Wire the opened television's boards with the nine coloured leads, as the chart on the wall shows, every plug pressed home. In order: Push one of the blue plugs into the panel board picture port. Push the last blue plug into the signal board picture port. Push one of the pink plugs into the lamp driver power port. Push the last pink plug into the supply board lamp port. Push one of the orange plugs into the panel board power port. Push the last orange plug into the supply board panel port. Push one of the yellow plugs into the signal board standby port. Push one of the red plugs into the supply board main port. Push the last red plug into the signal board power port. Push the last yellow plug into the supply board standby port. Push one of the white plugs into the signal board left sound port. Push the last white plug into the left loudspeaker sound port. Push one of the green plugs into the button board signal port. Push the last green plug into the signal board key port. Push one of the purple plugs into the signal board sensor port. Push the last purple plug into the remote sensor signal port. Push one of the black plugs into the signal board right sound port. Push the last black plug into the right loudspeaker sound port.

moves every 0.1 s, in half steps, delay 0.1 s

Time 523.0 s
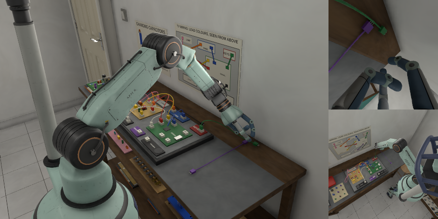C528 R572664488557573463561431460031t500529602i518510647m482510647e491559468

R512516521499442498500
R515518524500452500500
R520522528500470500500
R521524529
R515516521
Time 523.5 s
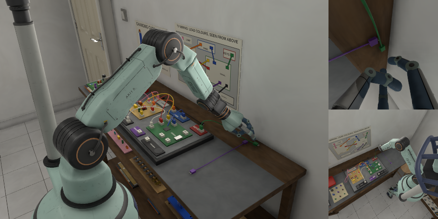C528 R577669495569572492572431492031t500529602i518510647m482510647e493556464

hold
hold
hold
R505512506501506509500
R509526513505512516500
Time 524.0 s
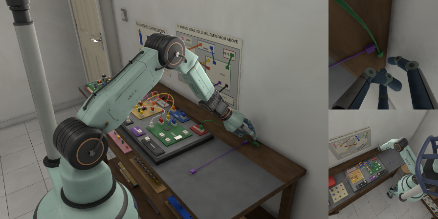C528 R579671498569572493571430493031t500529602i518510647m482510647e494559465

R508536511505512516500
R505538504502510513500
R500532500
R499520498
R496510495
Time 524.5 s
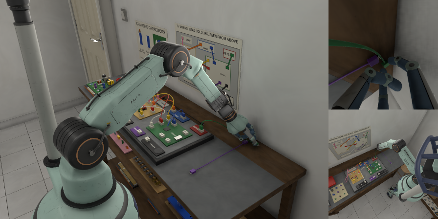C528 R580680500559580489578440485031t500529602i518510647m482510647e497567467

R495504494
R493502487m499499500
R491502484i498498499m498498500
R491502484i496497499m497497500
R490500483i496496498m496496500
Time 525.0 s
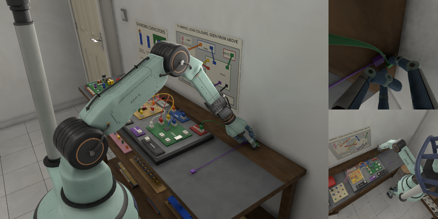C528 R579681498560580489578439485032t500529602i519512647m483511646e497566466

R491502484i495495498m495496501
R492502486
R493502487
R495504489
R495504494
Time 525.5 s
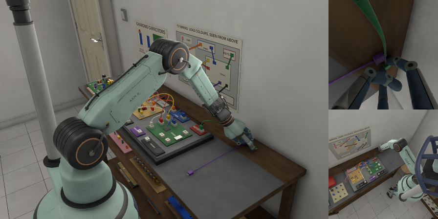C528 R576681494560580489578439485029t500529602i515508646m481510647e497564465

hold
hold
R492504496501510504500
R485502493499522506500
R483504493500528503500
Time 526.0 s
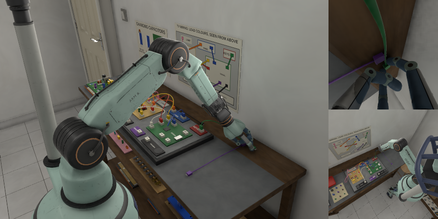C528 R575681493558580487578440482029t500529602i515508646m481510647e497563465

R482504496501530502500
R482504496501530502500
R485504496498528501500
R488506497498524501500
R489506498501516502500i504503501m503500499
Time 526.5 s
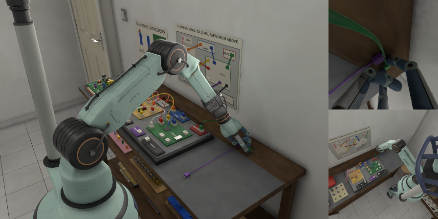C528 R571681491552581473572441462030t500529602i515508645m480510647e495566469

R492506499501508502500i506504502m505500499
Ri507504502m506498498
Rm505496498
Ri505501502m504494497
Ri503498502m501493498
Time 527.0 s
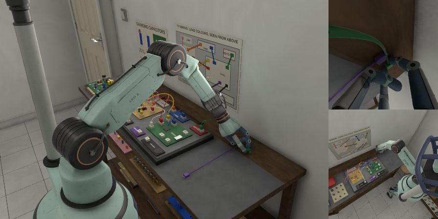C528 R569681491550581469569442457033t500529602i520513647m484512646e495567469

R501502502500502500500
R505504504500506500500
R509504509498510501500i495496497m495502502
R511504509498518501500i494496496m493504503
R512506506500530500500i494495496m494505504
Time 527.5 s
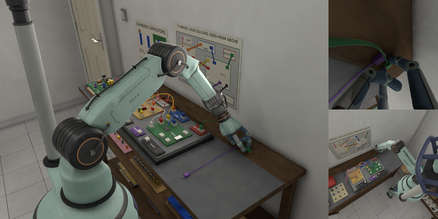C528 R570681492548581467567441454031t500529602i519511647m483509646e495568470

R510504503500534500500m496505503
R509504499500534500500i500499500m498503502
R505504496500524500500i504502503m502500500
Ri506505504m504497498
Ri508506504m504496497
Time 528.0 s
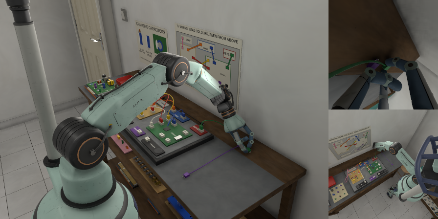C528 R572681492538581455552441438031t500529602i514507643m478514649e498578472

Ri509508504m502497498
Ri510507504m502497498
R504502502i509504504m502496499
R507500503i500498500m503494499
R508500501i495495498m504493499
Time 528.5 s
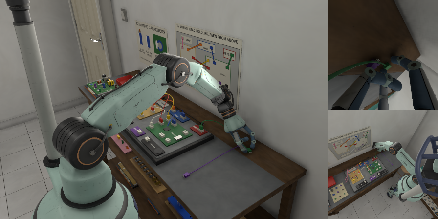C528 R572681492537581454552441438038t500529602i524516649m481512647e498579472

R510500497i493495497m506493498
R511502495m508494498
R510506493m509497498
R508506494m509501498
Rm507505499
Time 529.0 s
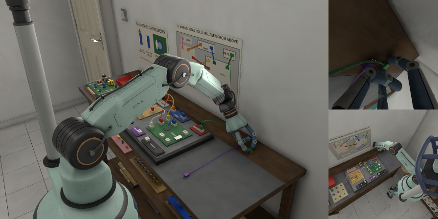C528 R573680491537581454552441438031t500529602i519511647m482507646e499579472

Rm503507500
Ri499499500m496508501
Rm490506501
Ri500499501m488501501
Ri501498501m494497501
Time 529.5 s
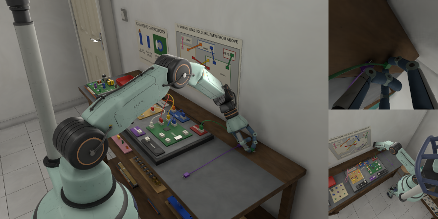C528 R574681491538581455552441438032t500529602i518511646m485515646e499579472

Rm500495500
Ri502498502m504496500
R502504496
R502506496i503498501
Ri504499501
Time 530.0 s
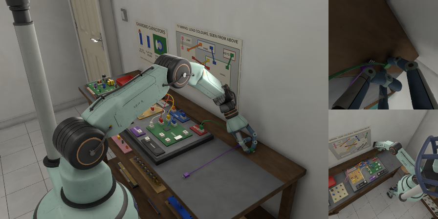C528 R574681491538581455552441438031t500529602i517510647m481511647e499579472

Ri505500500
Ri505500500
Ri506500500
Ri494495501m506496501
Ri493495500m507495500
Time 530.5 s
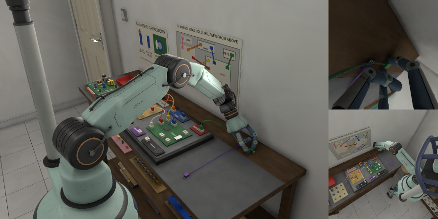C528 R574681491538581455552441438032t500529602i519510646m482511646e499579472

R503506498i492495500
Ri494496498
Ri496497499m503497499
Ri497497499m501497499
Ri498497499
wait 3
R500506497
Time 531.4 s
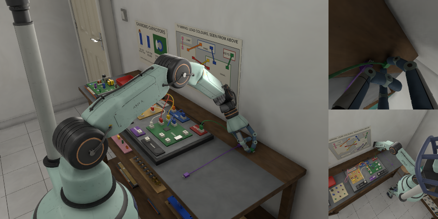C528 R575680491538581455552441438028t500529602i517509647m485509648e499579471

R499502496
Rm502497499
Rm503497499
Rm504498500
Rm504498500
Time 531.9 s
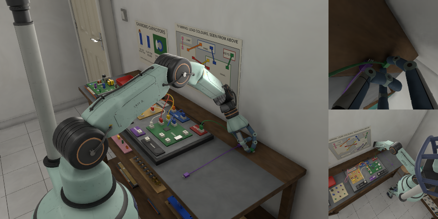C528 R574680490538581455552441438027t500529602i518508648m486508647e499579471

Ri491497499m508496498
R500504500i486494493m514492492
hold
Rm512493492
Ri488496494m512494493
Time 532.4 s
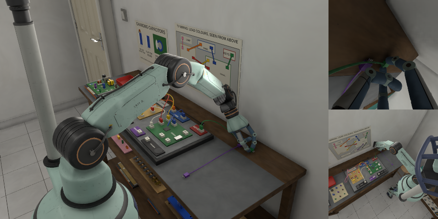C528 R574680490538581455552441438023t500529602i516506647m488506647e499578471

Ri488497495
Rm512495494
hold
hold
Rt500500499
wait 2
R491482504
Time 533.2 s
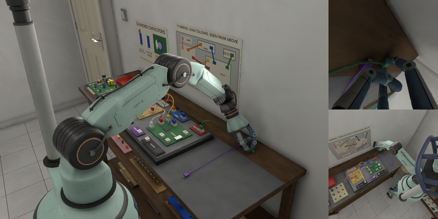C528 R574680490538581455552441438023t500529601i516506647m488506647e499579471

R480458507500496500500
R474440512494482502500
R469438515486468505500
R468440518477456506500
R471448518471448508500
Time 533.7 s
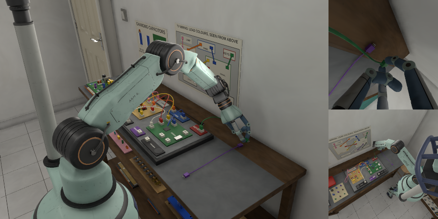C528 R568667493544579456563438453022t500528601i515504646m488503647e493567471

R473454517470446510500
R473456517469446508500
R473458517467446506500
R474462519466448507500
R475464520466448507500
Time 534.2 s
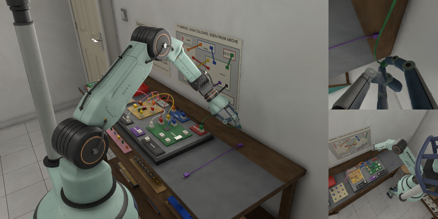C528 R561654498560570462578438510022t500528601i515504646m488503647e484554471

R475466520465446506500
R475468520464448504500
R474472522464450504500
R474476522461450504500
R475476523462450503500
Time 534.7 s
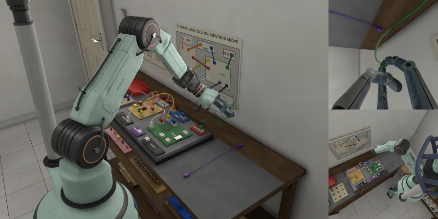C528 R555645504574562473561455565022t500529601i515504646m488503647e475545470

R473476524461450501500
R472478523461450501500
R473478524460450499500
R473478524460450499500
R473482524459452498500
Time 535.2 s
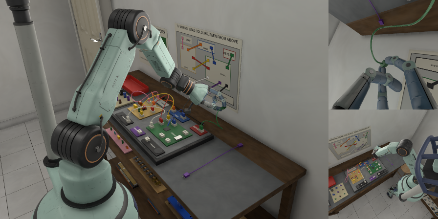C528 R547638512583555489521488597022t500528601i515504646m488503647e469539469

R472486526459452495500
R472486526459452495500
R469486525458452493500
R466490522458452493500
R465494520460452492500
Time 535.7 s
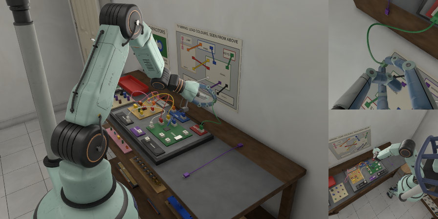C528 R539634519586550508476528593022t500529601i515504646m488503646e463535466

R462496520459454491500
R461500518457454489500
R461506514459454491500
R458512511457454489500
R457518502457456489500
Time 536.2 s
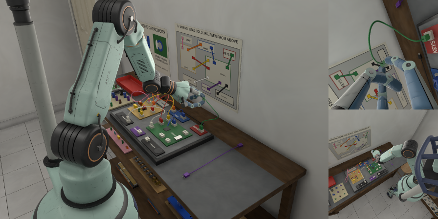C528 R528634524583549526446563556022t500528601i515504646m488503646e459531464

R459524495456456490500
R462530488455456488500
R465536483455456488500
R471544477455456488500
R477548475456460490500
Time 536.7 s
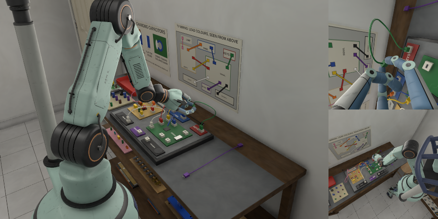C528 R518642522575554538442582499022t500529601i515504646m488503646e458530463

R481556474458466493500
R487560475466474497500
R493554483478486501500
R496544491490494503500
R496528495495498504500
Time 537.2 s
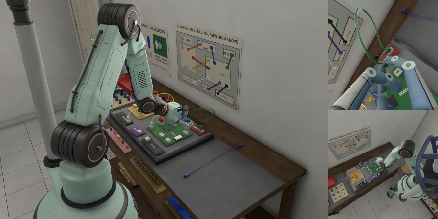C528 R513658516568563537450577461022t500528601i515504646m488503646e462535467

hold
hold
hold
R492502496498500501500
R481506491498498504500
R476506490496496505500
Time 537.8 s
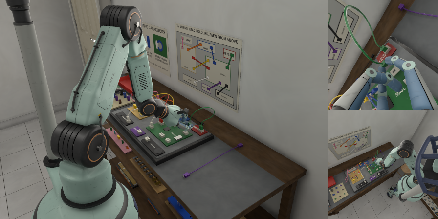C528 R512660515567564537449576459022t500529601i515504646m488503646e462536469

R477506492498496504500
R488504497500498503500
hold
R500500500
hold
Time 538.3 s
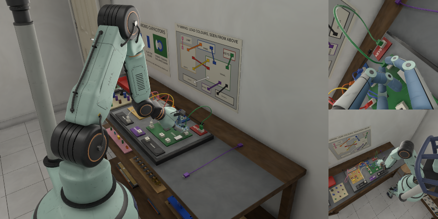C528 R508662514564567537448574457022t500528601i515504646m488503646e461536468

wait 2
R497502500
R496504501
R497506502500498500500
R501508504
R501508504
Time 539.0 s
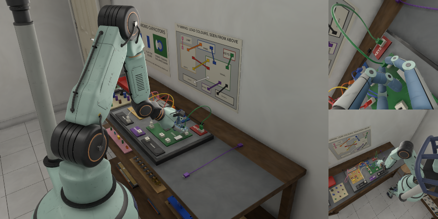C528 R507662514564567538448574456022t500529601i515504646m488503646e461536469

R501508504
R501506504
R502506503
R500506500
R499508498
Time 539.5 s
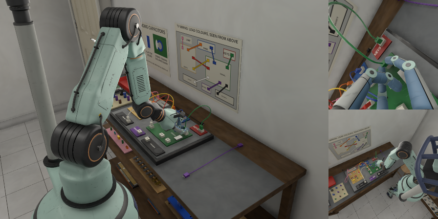C528 R508664515564567538448574456022t500529601i515504646m488502646e462538471

R499508498
R500508500
hold
hold
hold
hold
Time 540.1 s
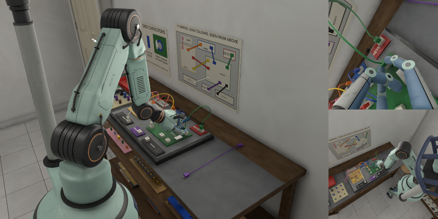C528 R507665515564567538448574457021t500529601i516502646m489500645e462539472

R501506502
R501510502
R503512500
R503512500
R504514502
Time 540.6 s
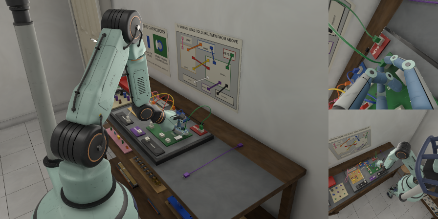C528 R507666515564567538448574457021t500529601i516501646m489498644e462540472

R504514502
hold
hold
hold
Rt500500501i497501499m503502499
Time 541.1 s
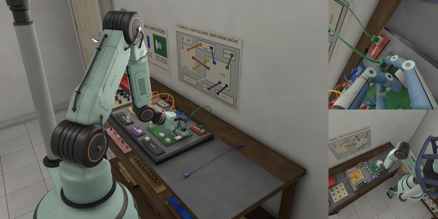C528 R508668515564567538448574457021t500529601i516503646m490498644e463541473

Ri507504499m494504500
Rt500499498i506504499
Ri506505499m494505500
Ri503503500m494504499
Ri500500501m494505499
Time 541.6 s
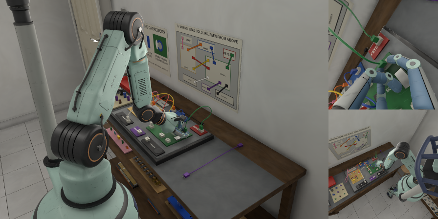C528 R508668515564567538448574456028t500528600i522507645m485501643e463541474

Ri498499501m494506499
Ri497501501m497506502
Rt500500501i497502501m500505503
Rt500501502i498503501m503503503
Rt500501502m503502502
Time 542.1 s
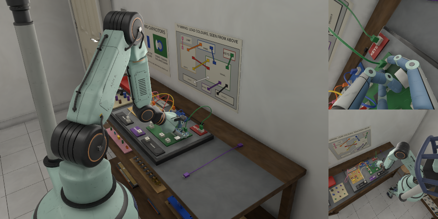C528 R508668515564567538448574456032t500528600i520508646m479509645e463541474

Rt500501502i498503500
R500500500t500500501i497504500m502501501
R500490500i496504500m503500501
R500478500501502502500i495504499
R504462499507506507500i495501499m504499500
R509456496513510511500i499498499m502499499
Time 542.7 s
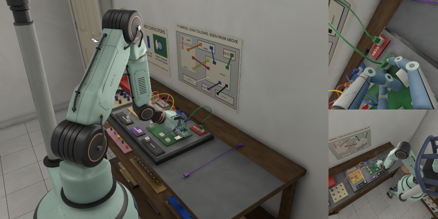C528 R508666515564567538448574457031t500528602i517513647m482510647e463539472

R508470497i503495500m499500499
R503490500502502503500i504495500
Ri503498500m498501500
Ri501501500
Ri493497501m507496501
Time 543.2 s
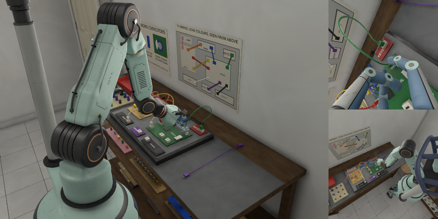C528 R509660515562568539442573464030t500528602i518509646m482510646e462534466

Ri493497501m507496501
hold
Ri491495498m509495498
hold
hold
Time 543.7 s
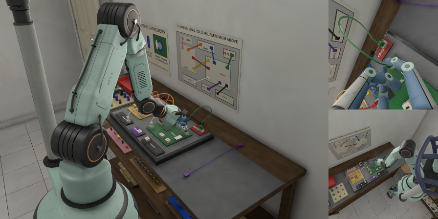C528 R509660515562568539442573464020t500528602i511506647m489506647e462534466

hold
Ri497499499
Rt500500498
Rt500499497
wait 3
R500506500t500500501
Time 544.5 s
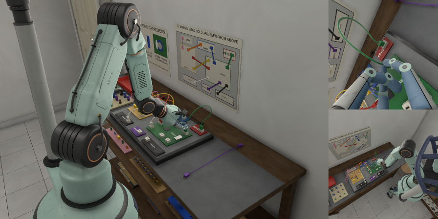C528 R509660515562568539442573464014t500527599i508504647m492504647e462534466

R502514499
R500518500t500501502
R497520502t500501502
R497520502
R497520500t500500498i497504499m502506500
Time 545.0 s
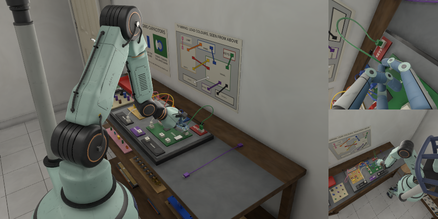C528 R509663515562568539442573464013t500528602i508499645m493498645e463536468

R497520500i494509500m504512501
R497520500i494510500m502513502
R497518500498500501500i495511502m500514504
R498514501i496511503m498515505
R500498500t500500501
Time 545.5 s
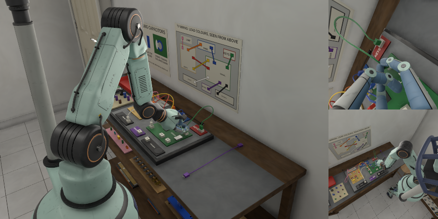C528 R509664515563567539443574465014t500528599i508496644m493495643e463538470

R501484502i497512504m497516506
R501486502t500500502i497506499m504507500
Rt500500502i496504497m506504498
Ri498502498m508500496
Rt500500498i497499498m504499498
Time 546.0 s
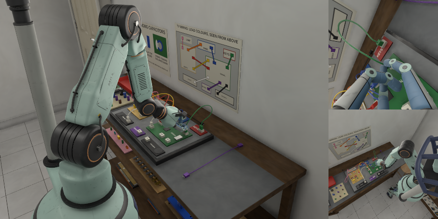C528 R509662515562568539442573464015t500528602i508505647m493505647e462535468

Ri502501499m497501500
Ri507503500m493503500
Ri507503500
Ri508504500m493504500
Rt500500501m492504501
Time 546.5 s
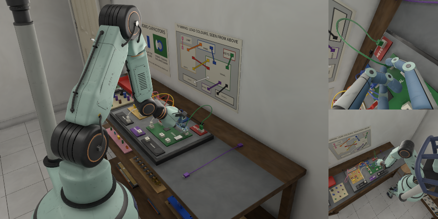C528 R509662515562568539442573464023t500528599i513508646m488507646e462535468

Ri504502500m492504500
Rt500500502m494503501
Rt500500502m499501500
hold
Rt500500501m502499500
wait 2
R490482483
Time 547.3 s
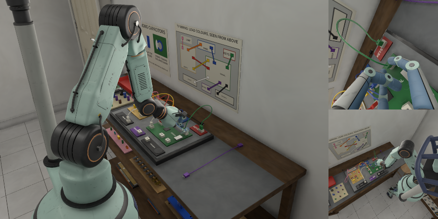C528 R509662515562568539442573464031t500528602i518510646m481511647e462535468

R483466466500502500500
R489462451500514503500
R503466443499532508500
R517476448501548514500
R524486458504558519500
